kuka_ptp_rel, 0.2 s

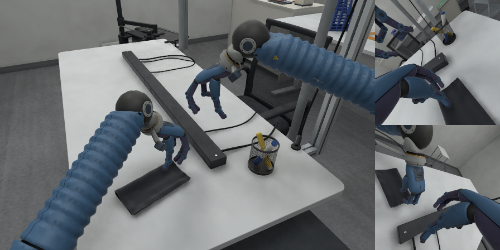R joints 94 36 -68 85 -103 74 -170, 891 -155 187, -5 -3 -100, 80 60 -5, 70, tips 15 -1 143, 23 84 142, 6 84 142, -9 32 71. L joints 79 19 -58 76 79 -77 -26, 873 -22 54, -1 5 -100, -27 96 5, 32, tips 15 -18 145, 24 -65 143, 6 -65 142, -9 -32 71. Torso joints 219. Camera 339 182 589, 74 -36 -57, -44 -90 0

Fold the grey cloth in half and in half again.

L: PTP_REL {A1 -0.04, A2 -0.05, A3 -0.03, A4 -0.11, A5 0.10, A6 -0.05, A7 -0.61}
L: GRIP(32.6)
